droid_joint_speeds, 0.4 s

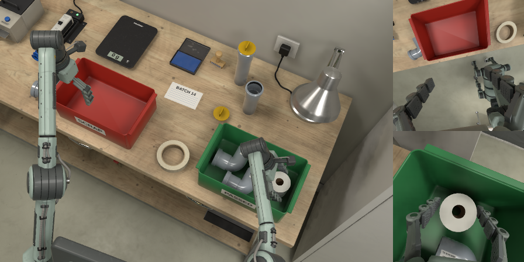R joints 124 21 -127 64 -80 96 -69, 681 -283 45, 9 -49 -86, -99 -17 0, 88. L joints 147 2 137 36 23 115 152, 550 377 301, 0 0 -100, 0 -100 0, 116. Torso joints 243. Camera 120 -221 1376, 41 18 -89, 45 -89 2

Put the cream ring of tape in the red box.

[0.09, -0.06, 0.04, -0.18, 0.04, 0.14, -0.16, 0.24, 0.02, -0.23, -0.15, 0.39, 0.21, -0.23, -0.37, 0.12, 0.003]
